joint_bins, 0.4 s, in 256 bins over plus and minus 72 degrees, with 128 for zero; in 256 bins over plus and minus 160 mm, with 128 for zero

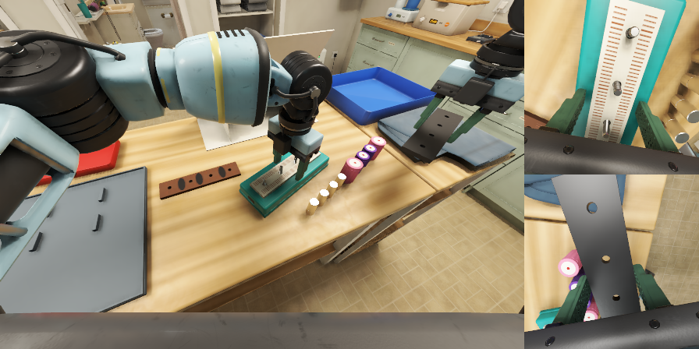R joints 139 58 -91 89 99 -103 -100, 540 -388 145, 0 0 -100, -75 -66 0, 55. L joints 135 0 -100 76 -75 84 26, 513 -66 52, 0 0 -100, -75 -66 0, 66. Torso joints 328. Base. Head 0 51. Camera 216 0 383, 63 0 -77, 0 -100 0

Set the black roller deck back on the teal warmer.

128 128 128 128 128 128 128 105 129 128 129 127 129 129 127 154 128 128 128 128 128 128
